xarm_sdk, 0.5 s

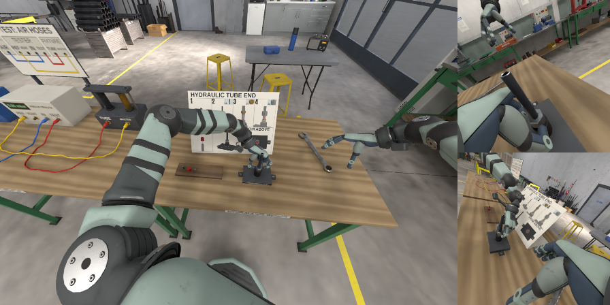R 594 -163 201, -34 24 -91, 57 82 0, 81, tips 13 -10 103, 18 89 104, 3 89 105, -11 90 102. L 525 76 62, -39 -16 -91, -40 92 0, 23, tips 14 -14 92, 14 -62 92, 6 -37 55, -8 -35 49. Base. Head 25 49. Camera 127 33 614, 59 28 -76, 43 -90 0
right.set_servo_cartesian([593.6, -162.7, 200.8, 179.8, -24.8, 145.4])
right.set_gripper_position(850)
right.move_thumb(12.5, -10.3, 103.3)
right.move_index(17.7, 89.0, 104.3)
right.move_middle(3.3, 89.5, 105.3)
right.move_ring(-10.5, 89.9, 102.2)
left.set_servo_cartesian([524.9, 76.0, 61.9, 179.7, -24.9, -156.4])
left.set_gripper_position(245)
left.move_thumb(14.2, -13.6, 91.7)
left.move_index(13.9, -61.8, 91.6)
left.move_middle(5.7, -37.1, 55.4)
left.move_ring(-8.1, -34.7, 49.1)
base.move(0.0, 0.0, 0.0)
head.move(25.3, 49.2)

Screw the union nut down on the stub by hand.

right.set_servo_cartesian([593.4, -162.1, 200.8, 179.9, -24.8, 145.3])
left.set_servo_cartesian([526.1, 76.4, 61.7, 180.1, -24.8, -95.3])
left.set_gripper_position(107)
left.move_thumb(15.1, -24.5, 90.9)
left.move_index(14.8, -55.6, 91.7)
left.move_middle(4.7, -36.1, 62.4)
left.move_ring(-8.1, -33.7, 55.1)
base.move(0.0, 0.1, 0.0)
